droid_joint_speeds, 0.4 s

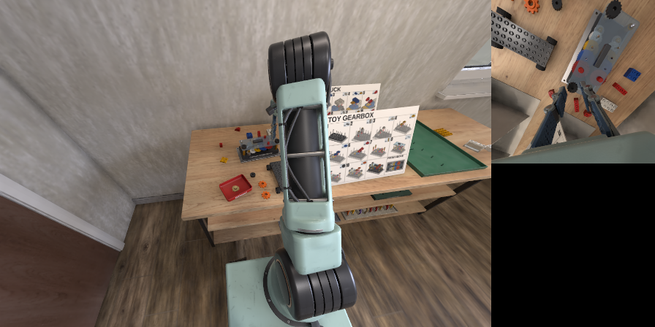R joints -3 39 -22 79 15 65 21, 593 -115 108, 0 0 -100, 67 74 0, 33. Torso joints 229. Base. Head -8 48. Camera -2 124 603, 66 -9 -74, -14 -99 0

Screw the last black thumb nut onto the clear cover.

[0.07, -0.04, 0.12, -0.05, -0.10, 0.08, -0.48, 0.76, 0.000, 0.000, 0.000, 0.000, 0.00, 0.00]
